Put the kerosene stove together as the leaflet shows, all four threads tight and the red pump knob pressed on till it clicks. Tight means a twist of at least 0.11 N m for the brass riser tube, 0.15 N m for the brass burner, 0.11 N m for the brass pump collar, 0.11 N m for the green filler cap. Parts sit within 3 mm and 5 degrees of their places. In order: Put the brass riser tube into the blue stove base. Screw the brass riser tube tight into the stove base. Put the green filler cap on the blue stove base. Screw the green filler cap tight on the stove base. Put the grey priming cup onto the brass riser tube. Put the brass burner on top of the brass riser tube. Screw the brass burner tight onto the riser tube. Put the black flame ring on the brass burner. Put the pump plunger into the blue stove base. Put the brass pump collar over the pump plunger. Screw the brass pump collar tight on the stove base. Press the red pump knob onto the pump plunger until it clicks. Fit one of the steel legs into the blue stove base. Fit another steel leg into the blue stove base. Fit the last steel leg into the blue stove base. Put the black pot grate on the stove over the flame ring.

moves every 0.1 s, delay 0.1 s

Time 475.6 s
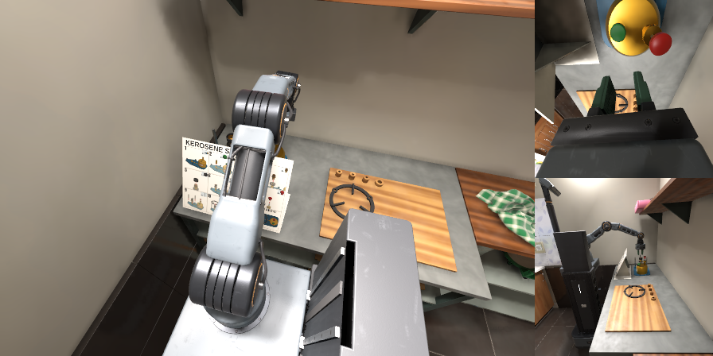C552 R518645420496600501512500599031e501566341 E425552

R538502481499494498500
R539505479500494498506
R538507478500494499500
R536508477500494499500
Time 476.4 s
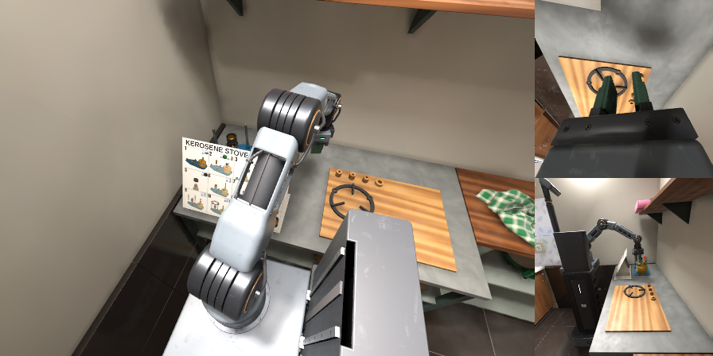C552 R549651400499600500494500600027e514563333 E425552

R530519474500493499500
R529521475500494499500
R527525476499495499500
R524527477499496500500
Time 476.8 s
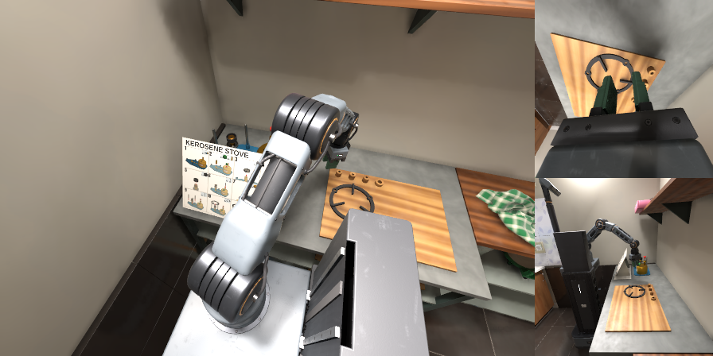C552 R562660389500600500484500599027e521566331 E425552

R522529479500495500500
R521529481500495500500
R518530484500497500500
R515530487500498499500
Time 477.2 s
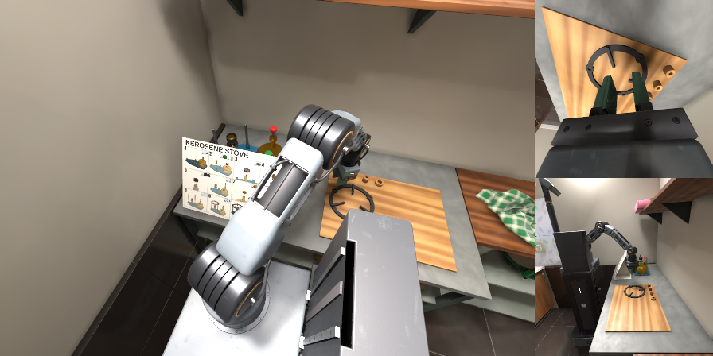C552 R572673380500600499477500597027e529572330 E425552

R511530490
R508528493500499500500
R507524494
R505519495
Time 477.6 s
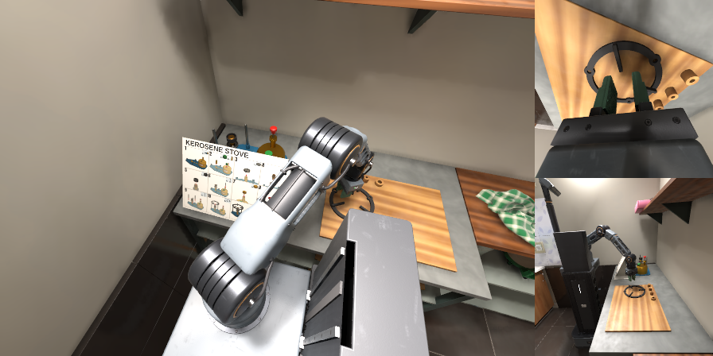C552 R576686376500600499475501597027e533580331 E425552

R502511497
hold
hold
hold
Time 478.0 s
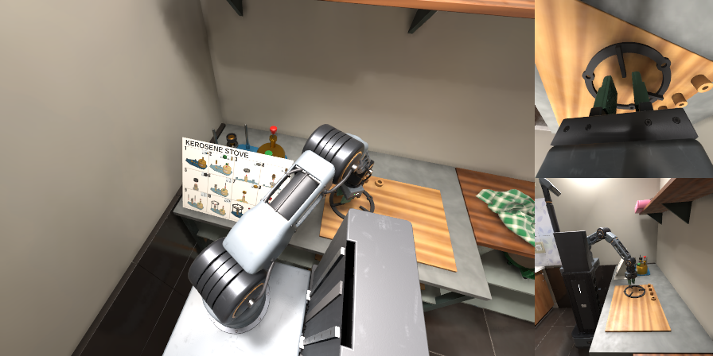C552 R577690374500600499475500597027e534582331 E425552

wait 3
R500504499500500500495
R499508499
R499511498
R499514498
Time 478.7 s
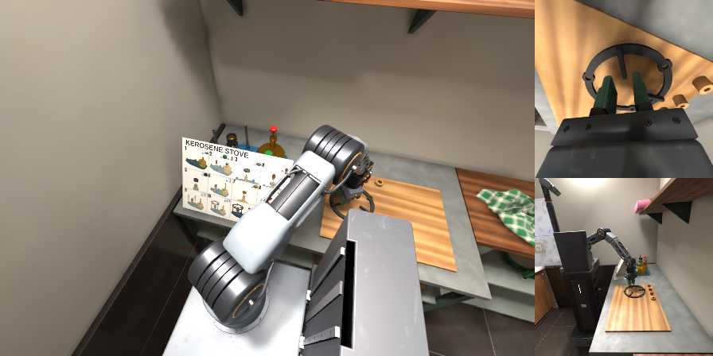C552 R577692374500600499475500597026e535584331 E425552

R499516499
R499516500
R498514500
R499510500
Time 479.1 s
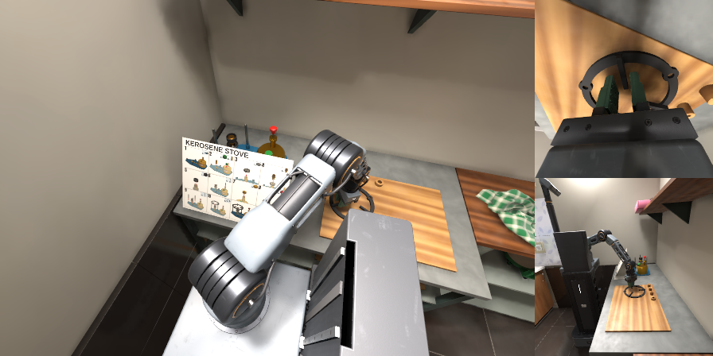C552 R577699374500600499475501597022e536588333 E425552

R500507500500500500503
R500505499
hold
hold
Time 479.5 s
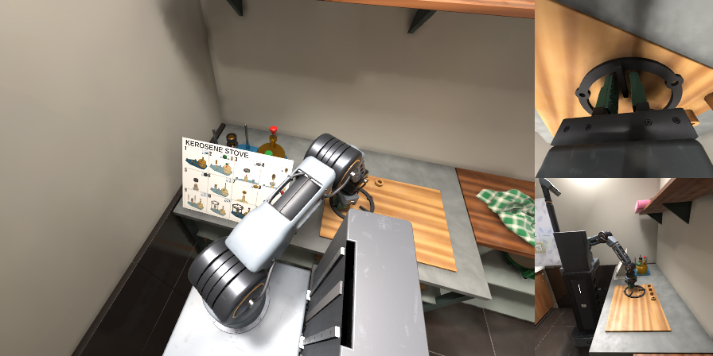C552 R576702374500600499475501597024e536590333 E425552

R500500500501500500496
hold
hold
R500500500500500500506
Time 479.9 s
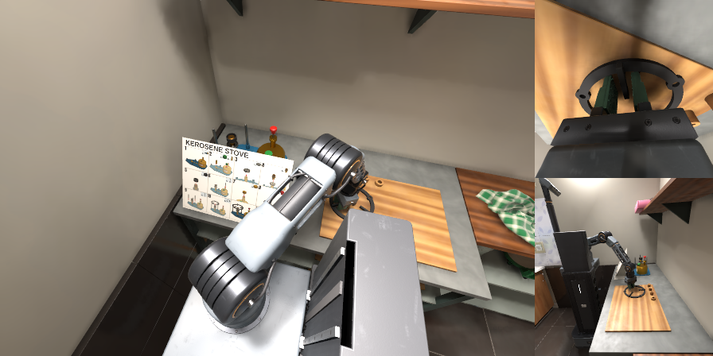C552 R576702374500600500475500597025e536590333 E425552

hold
hold
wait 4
R501500501500500500479
hold
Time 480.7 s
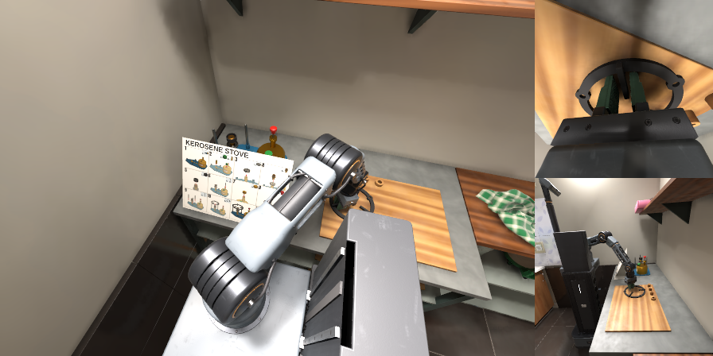C552 R577702374500600500475500597021e536590333 E425552

hold
hold
hold
hold
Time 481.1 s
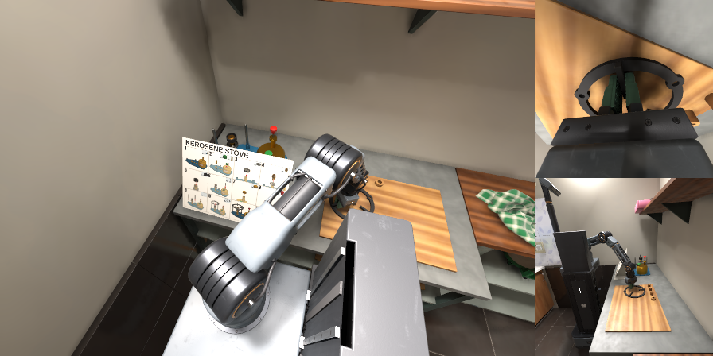C552 R577702374500600500475500597008e537590333 E425552

hold
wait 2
R500497499
R499493499
R500489500
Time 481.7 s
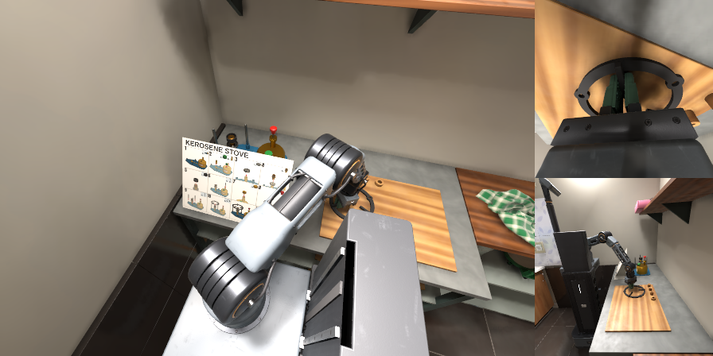C552 R576701373499600500475500597008e536589332 E425552

R500486501500500499500
R501484501
R501485501500500499500
R500487501
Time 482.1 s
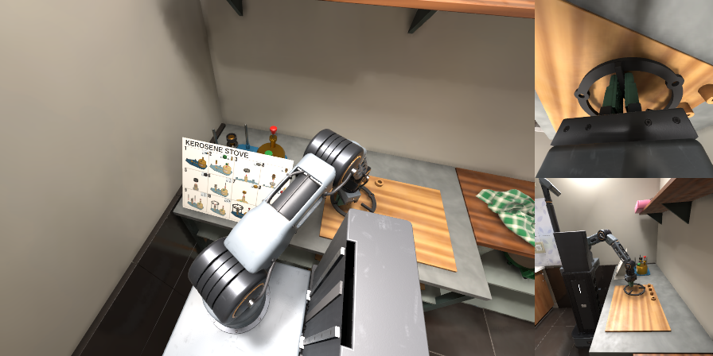C552 R577695374500600500475500597008e535585332 E425552

R500490500
R500491500
R500494499
R500497500
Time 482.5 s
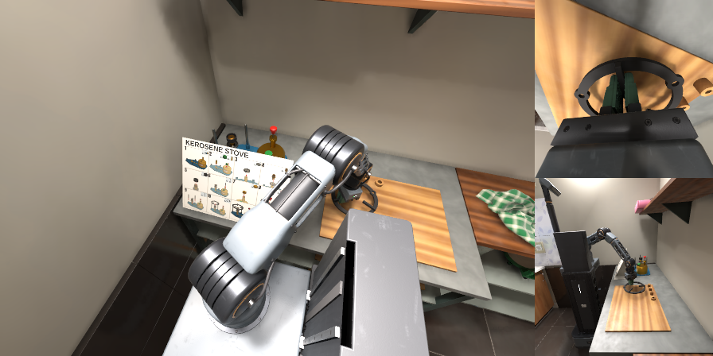C552 R577692374500600500475500597008e534582331 E425552

hold
hold
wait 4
R499487502
R498475505
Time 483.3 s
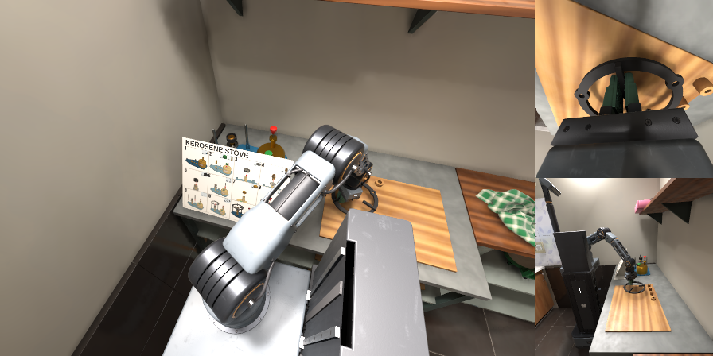C552 R576690374500600500475500597008e534581331 E425552

R496468509500499499500
R494468510500498499500
R493468512
R492468513500499500500
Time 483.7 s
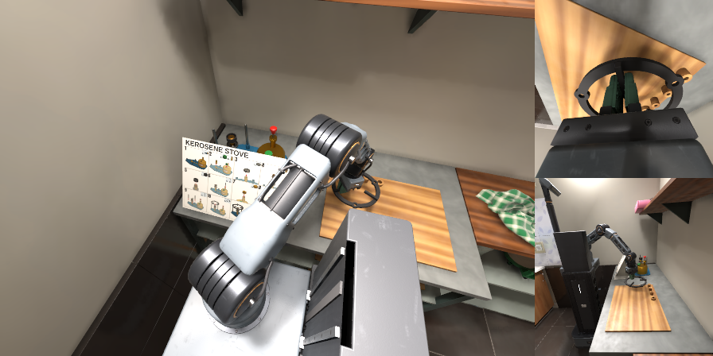C552 R574676378500600500474500596008e530573330 E425552

R488467515500498500500
R485468517500497499500
R483470520500497499500
R482472522500497500500
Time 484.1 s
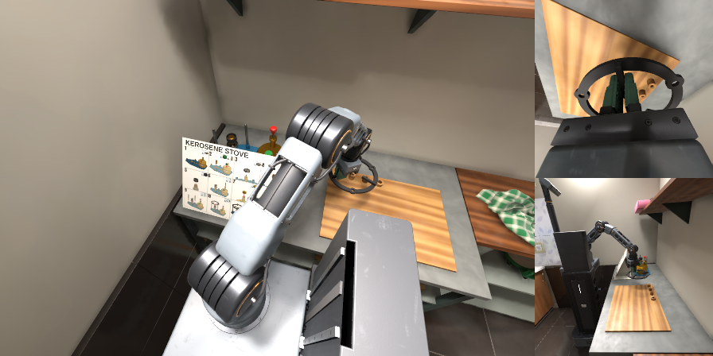C552 R568663386501600499470501595008e524567330 E425552

R480474522500497500500
R480474522501497499500
R478477521501497499500
R477480520500497500500
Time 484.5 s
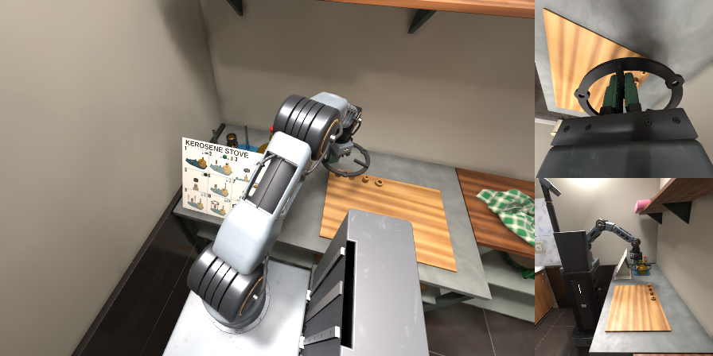C552 R559652395501600500466500594008e517565332 E425552

R475484519500497500500
R472488519501497500500
R469491517501496500500
R468493515500496499500
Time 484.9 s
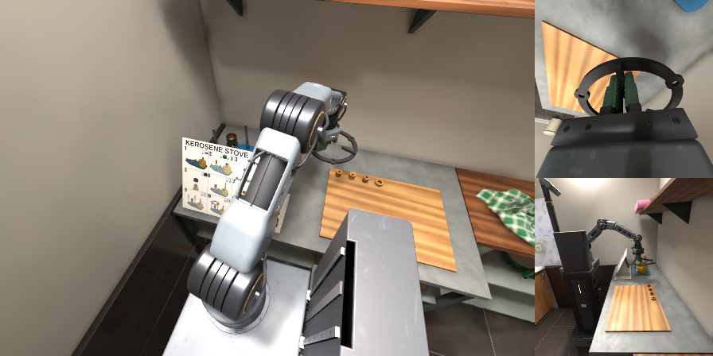C552 R547647404500600500461500592008e511563334 E425552

R466494515500496499500
R465495516500496500500
R464496515500496500500
R464498514501496500500
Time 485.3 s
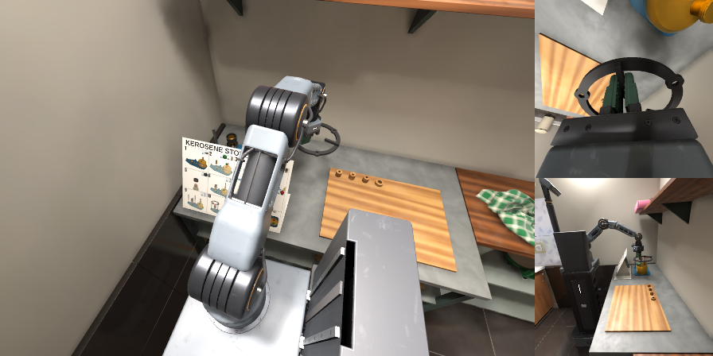C552 R531645410500600499455501590008e504563337 E425552

R463498512501496500500
R461498511500496500500
R461498512500497499500
R461497513501497499500
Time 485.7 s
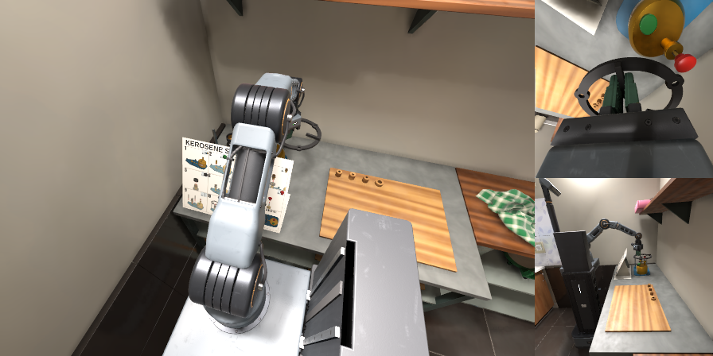C552 R514645416500600499451501587008e497563339 E425552

R461497513501496500500
R462497512500496500500
R463499511500497500500
R463500511501497500500
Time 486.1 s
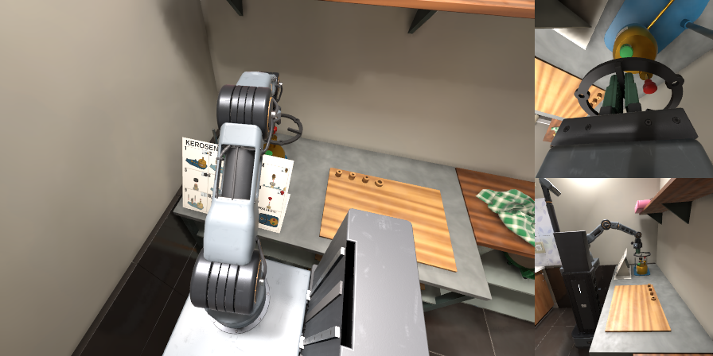C552 R498644421500600499446501584008e490565342 E425552

R463500511501497500500
R463500510500496500500
R463500510500496499500
R462500510501496499500
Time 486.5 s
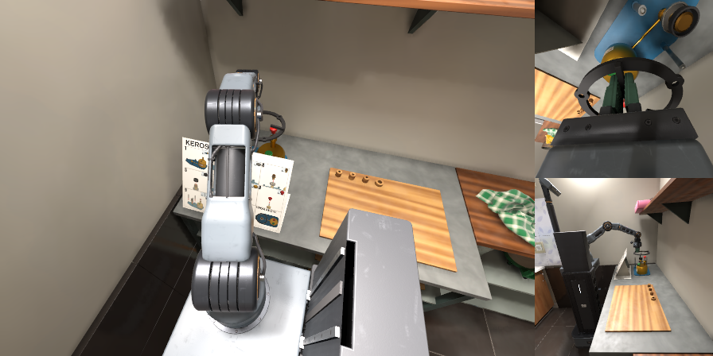C552 R481645426500600499441501581008e482569345 E425552

R462501510501497500500
R463503510500497500500
R465506510500496500500
R467509510501496500500
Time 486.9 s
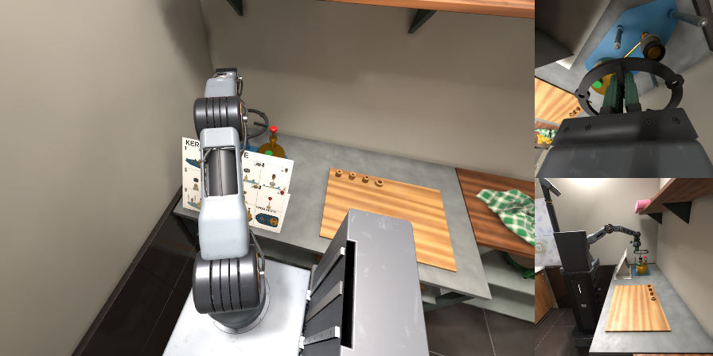C552 R465647430500600499437501578008e475576349 E425552

R472511509501497500500
R476513509501497500500
R481515507
R486516505
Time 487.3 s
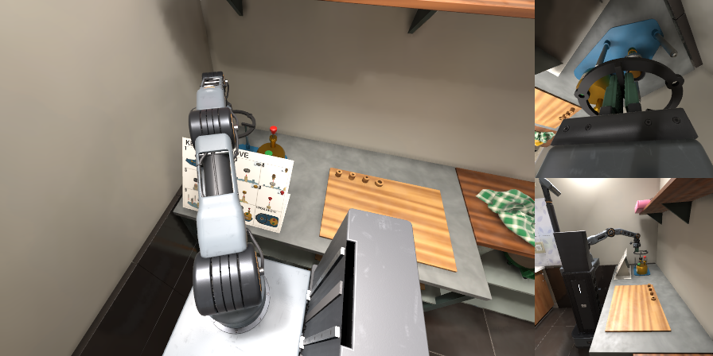C552 R454653434500600500434500575008e470587352 E425552

R490515504
R493514502
R496509501
hold
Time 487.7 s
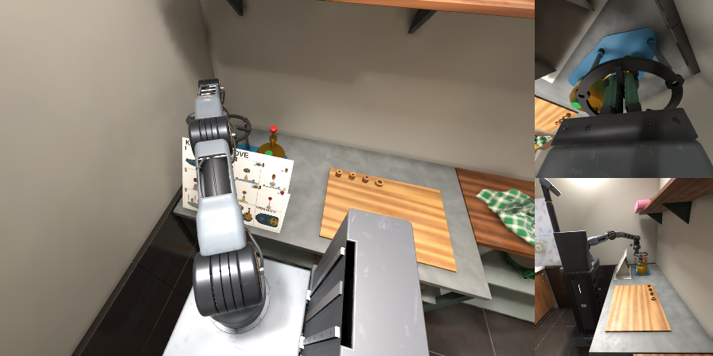C552 R451659435500600500434500575008e468592354 E425552

R500498500
hold
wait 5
R500500500
R500501500500499499500
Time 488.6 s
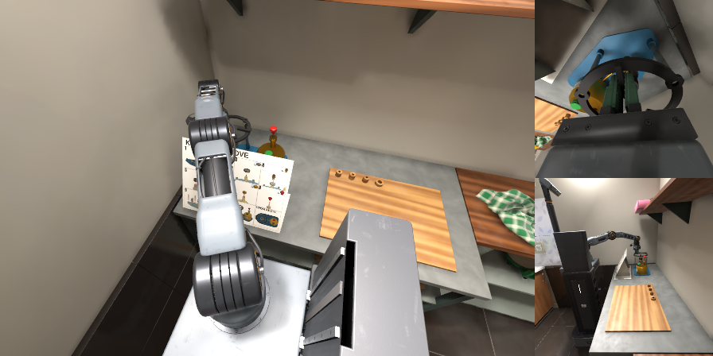C552 R451659435500600500434500575008e468592354 E425552

R501503499
R501504499
R501503500501500500500
R500503500
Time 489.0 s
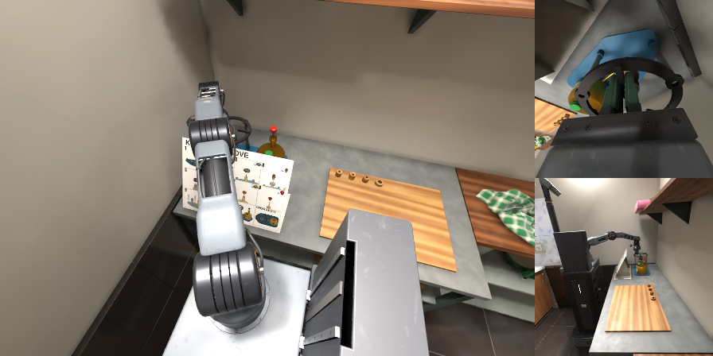C552 R451661435500600500433500574008e468593354 E425552

R500503500
R500504500
R500504500
R500503500
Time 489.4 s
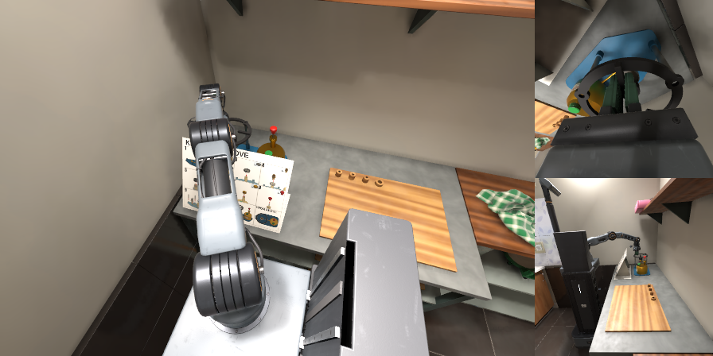C552 R451663435500600500433500574008e468594354 E425552

R500502500
R500502500
R500502500
hold
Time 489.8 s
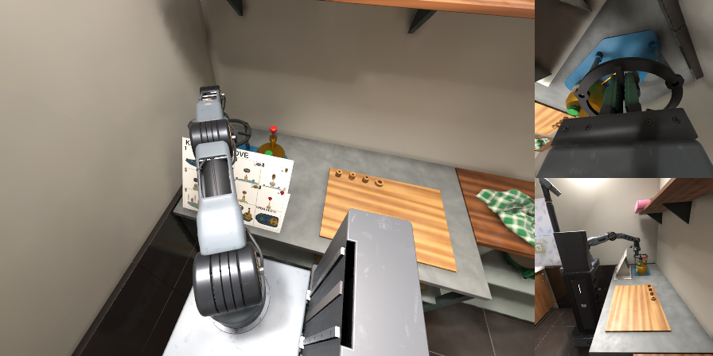C552 R451665435500600500433500574008e468594354 E425552

hold
R501499500
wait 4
R500499500
R500500500
R500501500
hold
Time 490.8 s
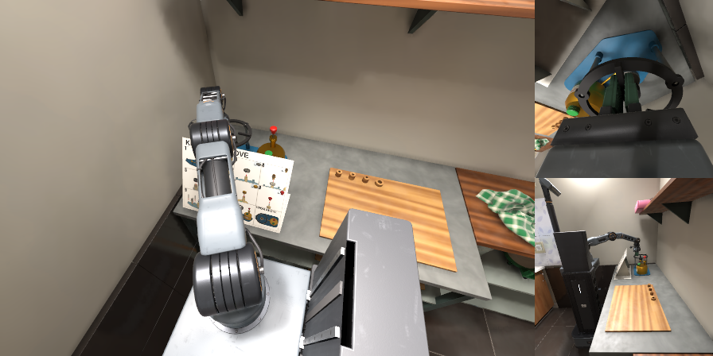C552 R451665435500600500433500574008e468595354 E425552

R500502501
hold
hold
R501503500
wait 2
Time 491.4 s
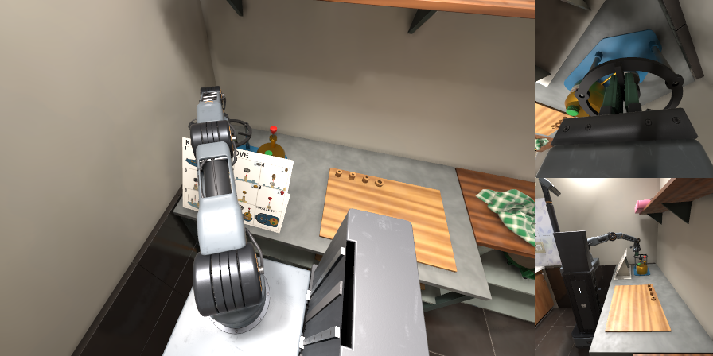C552 R451665435500600500433500574008e468595355 E425552

R500503500
hold
hold
R500503500500500500514
R500502500500500500511
R500501501
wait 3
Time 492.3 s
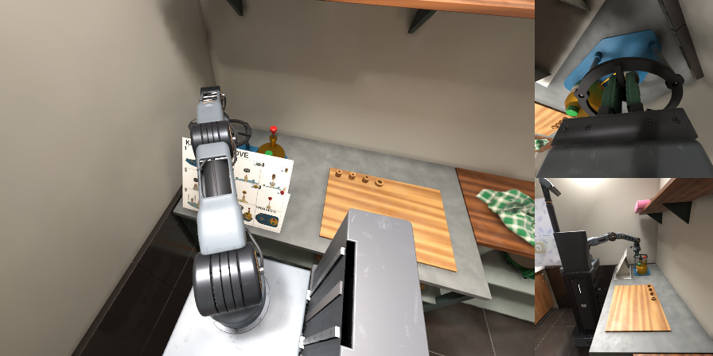C552 R451665435500600500433500574019e468596355 E425552

hold
R500499500
hold
R500497500
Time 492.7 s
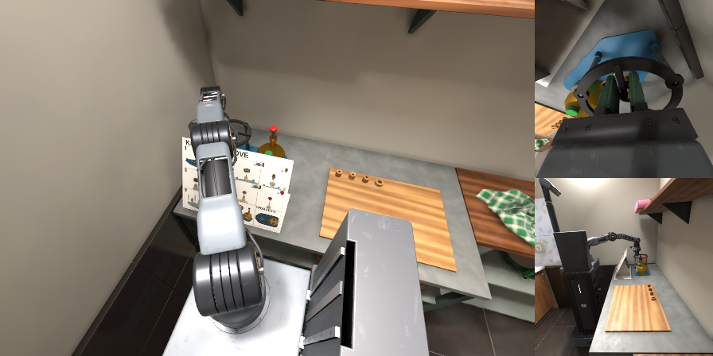C552 R451665435500600500433500574019e468595355 E425552

R500492500
R500486500
R501483499
R502481499
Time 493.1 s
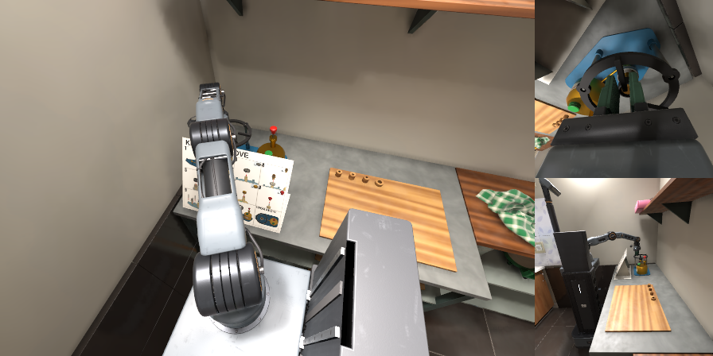C552 R451660435500600500433500574019e468592354 E425552

R502480499
R502480498
R502480496
R503480495
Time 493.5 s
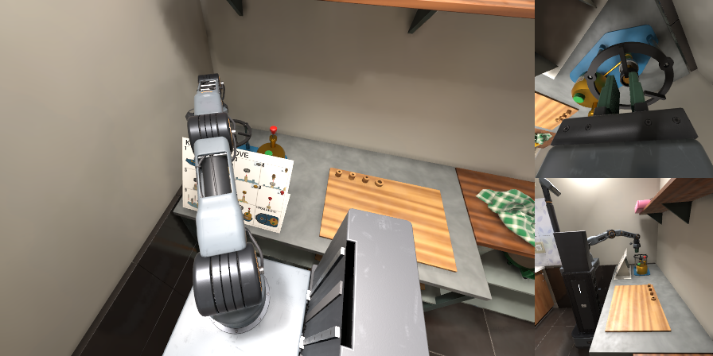C552 R452651434500600500433500574019e469587352 E425552

R503481495
R503484496
R503487497
R502489497
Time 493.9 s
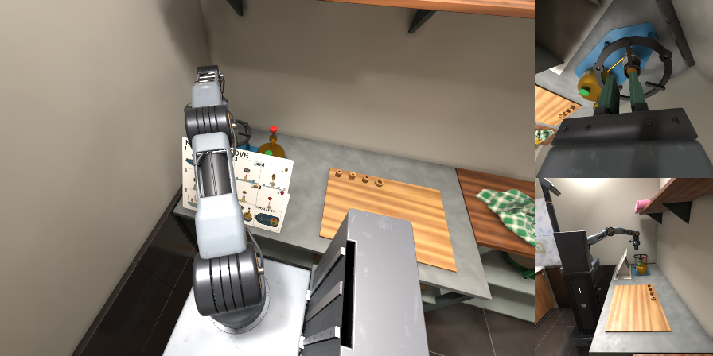C552 R453644433500600500433500574019e470581350 E425552

R500491497
R500494498
R500497499
hold
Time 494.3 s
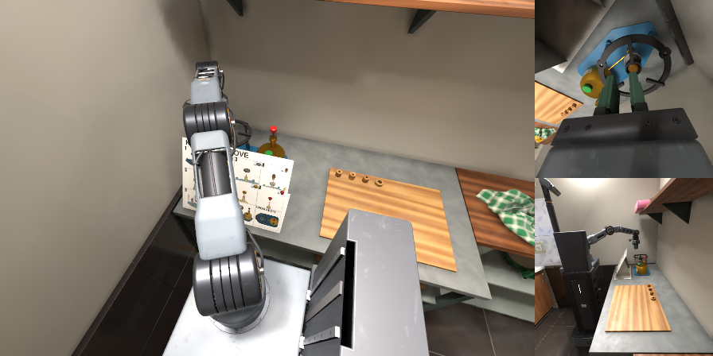C552 R454641432500600500433500574019e470579349 E425552

hold
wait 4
R512497496500503500540
R525495491500507500540
R532492490500511500540
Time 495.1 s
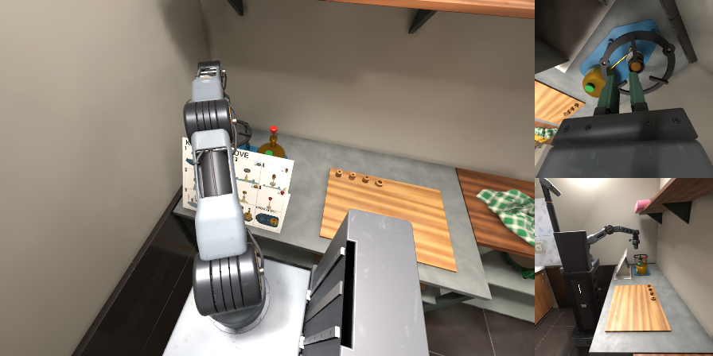C552 R459640430500600500437500578019e472574347 E425552

R532491490500513500540
R534491489500514500540
R538491487500514500540
R539492486499514500540
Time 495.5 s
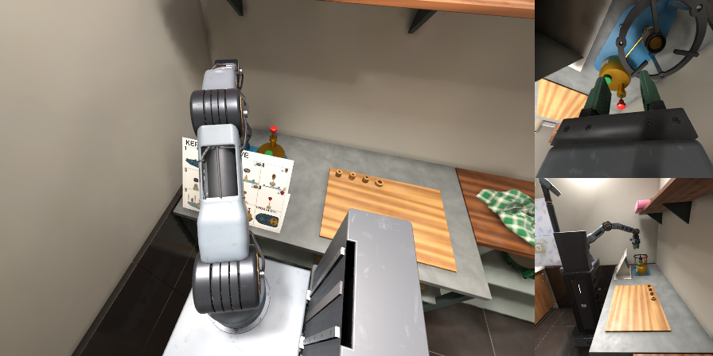C552 R474636425500600500454499589055e479565343 E425552

R539493487499515500539
R539494487500515499500
R539496486500514499500
R539496485500515500500
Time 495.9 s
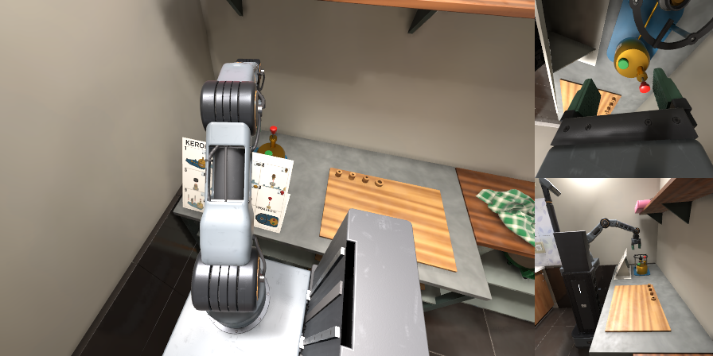C552 R491634419500600500475500597091e487559338 E425552

R540496485500515500500
R540496485499515500500
R539497485499515500500
R539498486500515500500
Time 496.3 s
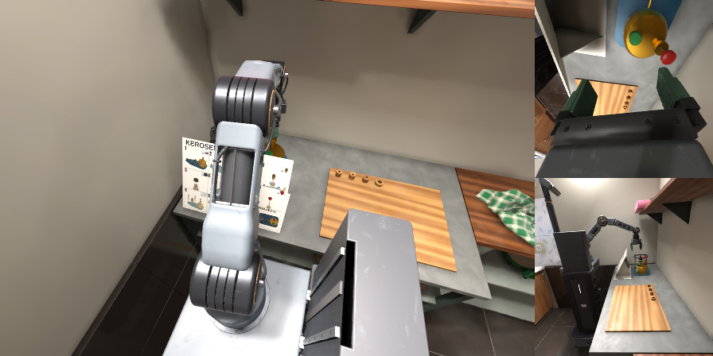C552 R509632412500600500499500600094e494556333 E425552

R539498486500514499500
R538497485500515499500
R536497486500515500500
R532498488500513500500
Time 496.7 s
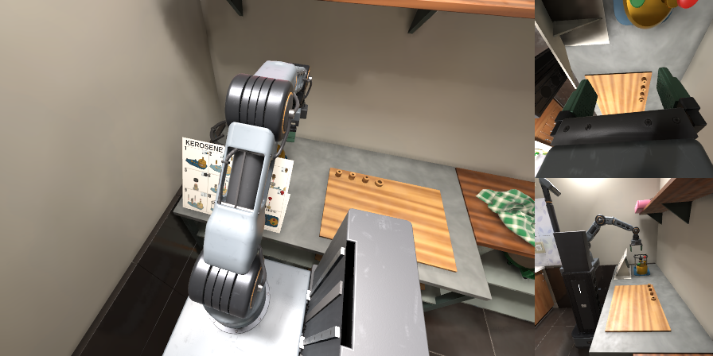C552 R526631406500600500521500598094e500554330 E425552

R528499490500511500500
R523499492500508500500
R519498494499505499500
R511499497
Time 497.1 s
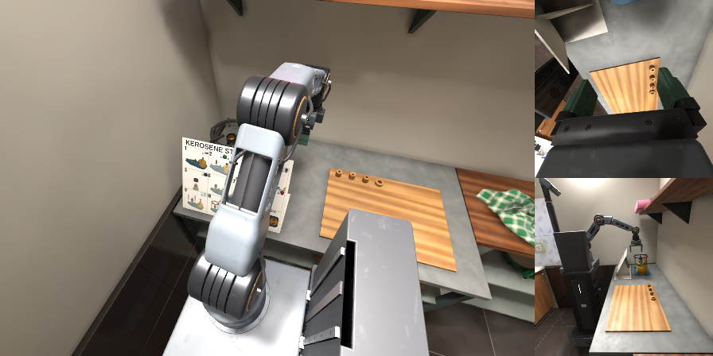C552 R536631402500600500534500594094e504554329 E425552

R503500500500501500500
hold
hold
hold
